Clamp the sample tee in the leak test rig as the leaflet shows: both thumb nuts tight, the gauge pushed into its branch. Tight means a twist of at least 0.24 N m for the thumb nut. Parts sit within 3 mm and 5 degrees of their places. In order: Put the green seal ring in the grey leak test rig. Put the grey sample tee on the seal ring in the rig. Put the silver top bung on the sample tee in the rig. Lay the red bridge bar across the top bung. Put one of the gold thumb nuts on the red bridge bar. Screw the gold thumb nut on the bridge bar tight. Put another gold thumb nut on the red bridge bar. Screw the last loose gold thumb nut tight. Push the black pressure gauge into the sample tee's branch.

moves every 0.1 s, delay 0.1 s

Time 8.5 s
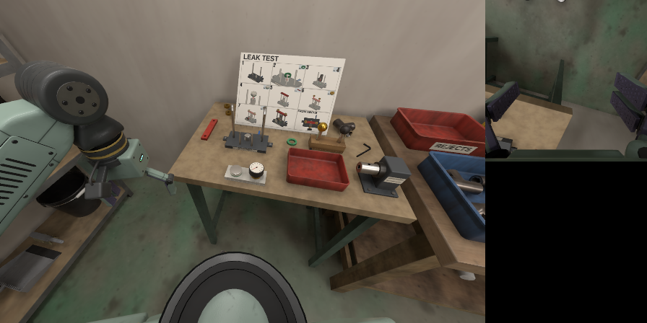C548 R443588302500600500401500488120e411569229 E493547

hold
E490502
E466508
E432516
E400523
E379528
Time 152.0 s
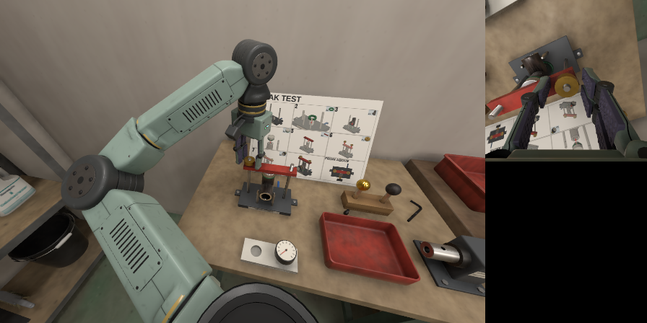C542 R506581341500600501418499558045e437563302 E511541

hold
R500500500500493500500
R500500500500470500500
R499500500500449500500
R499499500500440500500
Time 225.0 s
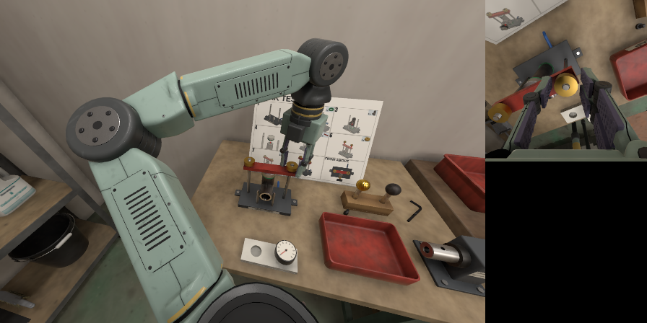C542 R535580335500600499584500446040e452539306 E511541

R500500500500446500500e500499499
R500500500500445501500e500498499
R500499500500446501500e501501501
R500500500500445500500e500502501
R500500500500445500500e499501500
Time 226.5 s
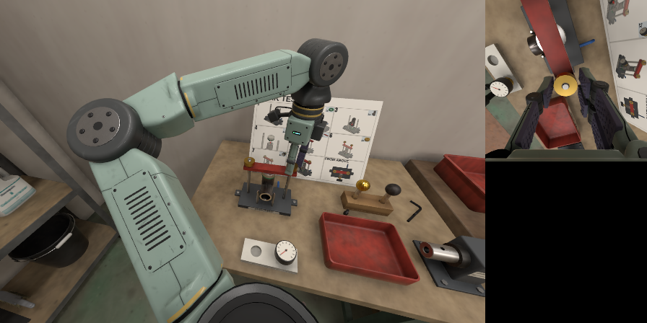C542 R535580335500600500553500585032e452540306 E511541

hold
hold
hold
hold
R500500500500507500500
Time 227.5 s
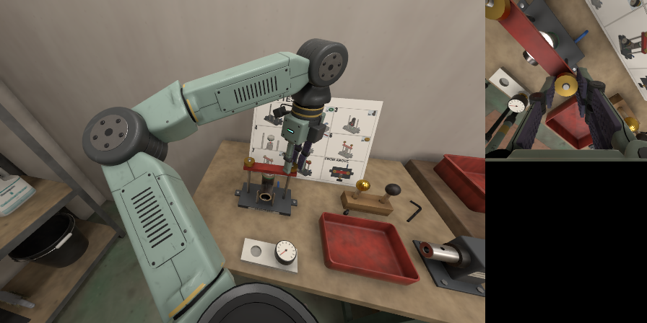C542 R535580335500600500581500558029e452544309 E511541

R500501501500530500500
R500500501500530500500
R500501501500529500500
R500500501500529500500
R500501501500529500500
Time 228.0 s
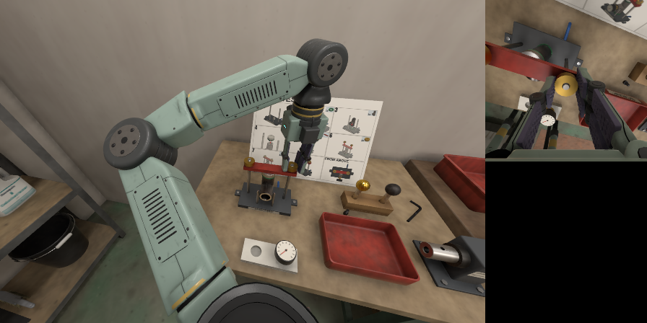C542 R535580335500600500600500507029e454551313 E511541

R500500501500529499500
R500500501500530500500
R500501501500530500500
R500501501500529499500
R500501501500529499500
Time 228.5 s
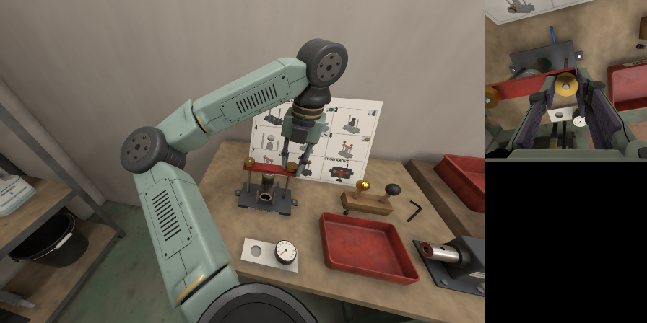C542 R535580335500600500589500454029e456558317 E511541

R500501501500529500500
R501501501500529500500
R500500501500529499500
R500500501500530499500
R500501501500530500500
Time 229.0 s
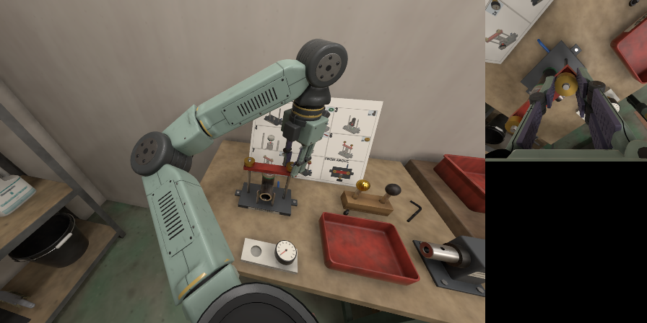C542 R535580335500600500548500412029e457562320 E511541

R501501501500529500500
R501501501500529500500
R501501501500529500500
R501501501500529500500
R501501501500530500500
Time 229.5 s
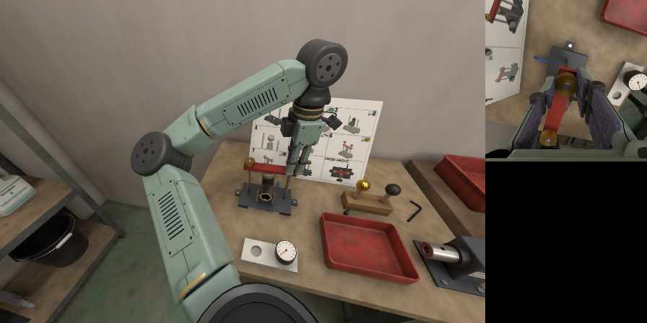C542 R535581335500600500501500400029e457562320 E511541

R501501501500529500500
R501501501500529500500
R501501501500529500500
R501501501500530500500
R501500501500529500500
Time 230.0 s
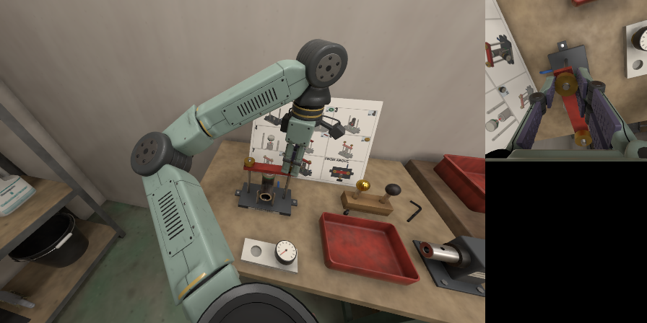C542 R535581335500600500449500414029e457563320 E511541

R501501501500530500500
R501501501500530500500
R501501501499530500500
R501501501500529500500
R501501501500530500500
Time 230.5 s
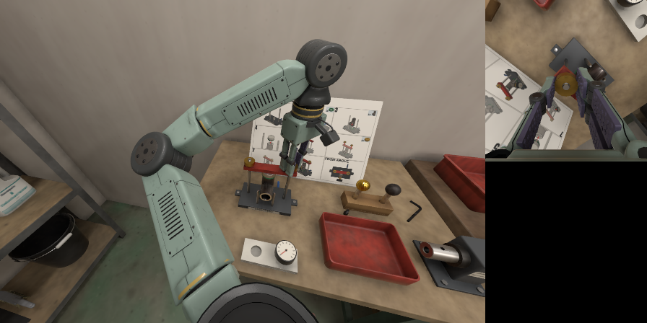C542 R535581335500600500412500453029e457563320 E511541

R501501501500530500500
R501501501500529500500
R501501501500529500500
R501500501500529500500
R501501501500529500500
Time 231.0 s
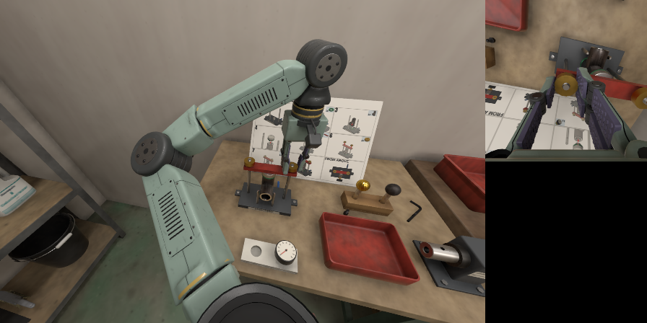C542 R535581335500600500400500505029e457563320 E511541

R501501501500529500500
R501501500500530500500
R501501500500530499500
R501501500500523500500
R501501501500511500500
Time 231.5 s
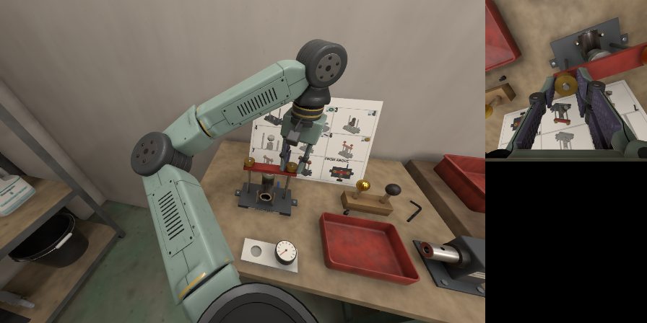C542 R535581335500600500417500556029e457563320 E511541

hold
hold
R500500500500500500500
hold
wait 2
R500500500500500500515
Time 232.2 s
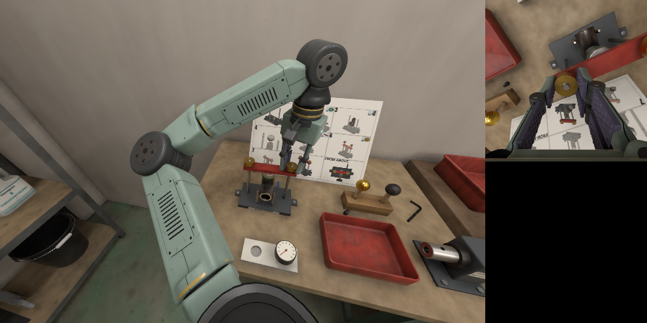C542 R535581335500600500420500560029e457562319 E511541

R500500500500500500511
hold
hold
hold
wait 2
R500501500500496499500e495491494
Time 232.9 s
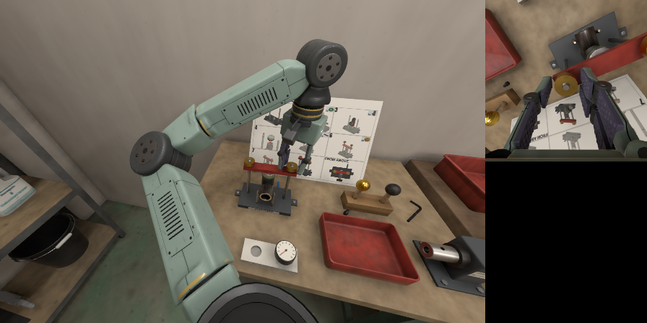C542 R535581335500600500420500560040e457562319 E511541

R501500500500478499500e485462477
R500500500500458500500e485448469
R499499500500447500500
R500500501500444500500e496476484
R500500501500445499500
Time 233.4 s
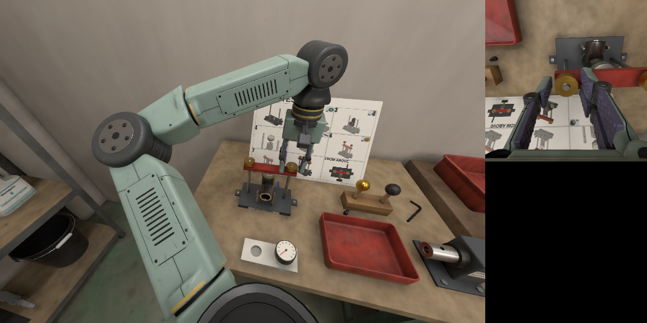C542 R535581335500600500401500514040e453546310 E511541

R500500500500446499500e498490492
R500499499500445500500e499492494
R500500500500446500500e500498499
R500500501500446500500e500501501
R500500500500445500500e500503502
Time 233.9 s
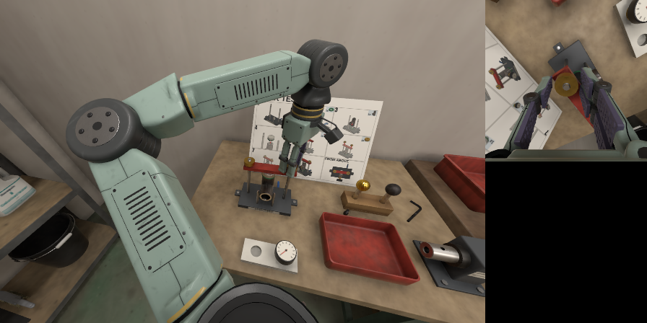C542 R535581335500600500443500418040e452541306 E511541

R500500500500446500500e500501500
R500500500500446500500e500499499
R500500500500445500500e500499499
R500500500500446500500e500500500
R500500500500446500500e500500500
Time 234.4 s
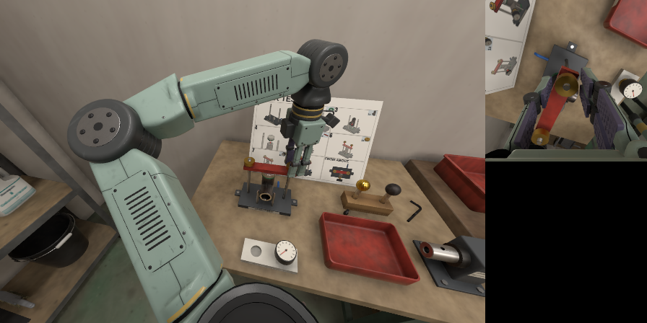C542 R535581335500600500529500404040e452540306 E511541

R500500500500446500500e500499500
R500500500500445500500e499499499
R500500500500445500500e499499499
R500500499500446500500e500501500
R500500499500446500500e500503502
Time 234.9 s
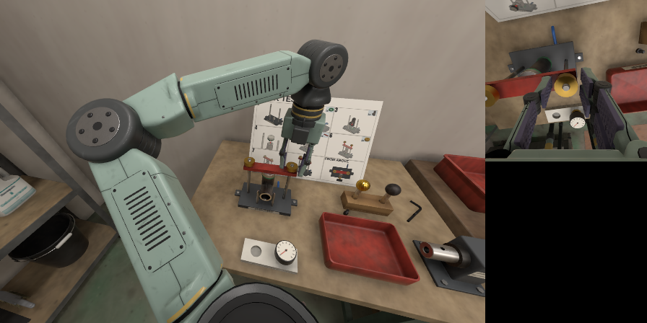C542 R535581335500600500596500473040e452540306 E511541

R500500500500445500500e500500500
R500500501500445500500e500498499
R500500500500445500500e500502501
R500500500500449499500e499497497
R500500500500468500500
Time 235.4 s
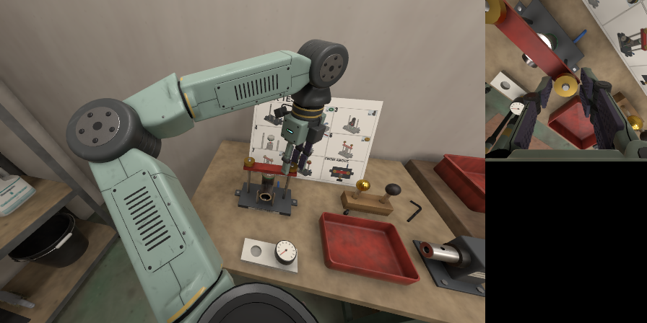C542 R535581335500600500575500566040e452540306 E511541

R500500500500487500500
hold
hold
R500500500500501500460
hold
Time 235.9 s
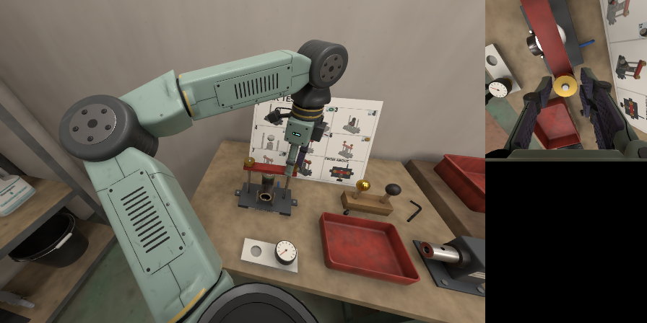C542 R535581335500600500553500585040e452538304 E511541

hold
hold
hold
hold
hold
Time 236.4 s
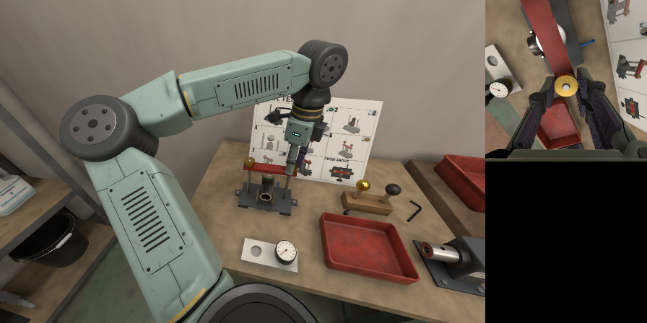C542 R535581335500600500553500585029e452538304 E511541

hold
R500500500500506500500
R500500500500518500500
R500500501500527500500
R500500501500529500500
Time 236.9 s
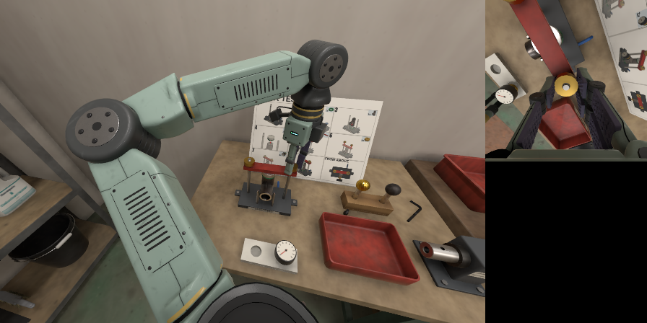C542 R535581335500600500567500575029e452540305 E511541

R500501501500530500500
R500501501500529500500
R500501501500529500500
R500501501500530500500
R500501501500530500500
